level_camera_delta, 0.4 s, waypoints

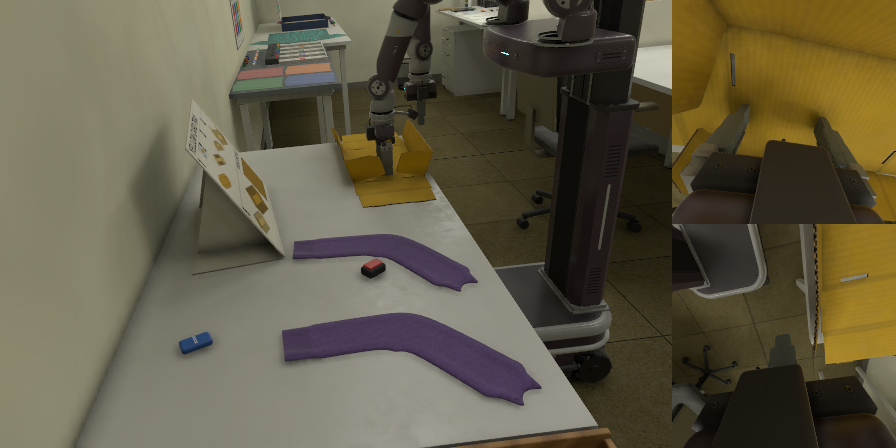R 234 498 1691, 0 100 0, -100 0 -8, 0. L 94 535 1415, 1 100 0, -8 0 100, 94. Base. Camera 556, -4 45 89, 100 8 0

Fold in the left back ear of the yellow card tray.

R501530500500500500501 L500500500500500500500 B500500500
